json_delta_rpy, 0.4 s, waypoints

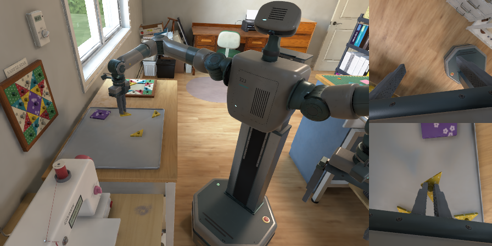R 411 -616 921, -1 0 -100, -93 -38 0, 14. L 440 434 1119, 0 0 -100, 0 -100 0, 128. Base. Camera 954 390 1594, -60 -57 -56, -71 70 5

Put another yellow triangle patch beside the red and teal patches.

{"right": {"position": {"x": -102.4, "y": -137.8, "z": 0.0}, "rotation": {"roll": -0.1, "pitch": 0.2, "yaw": -6.4}, "grip": 0.06}, "left": {"position": {"x": 0.0, "y": -0.2, "z": 0.1}, "rotation": {"roll": 0.0, "pitch": 0.1, "yaw": 0.0}}, "base": {"forward": 0.0, "left": 0.1, "turn_left": 0.0}}
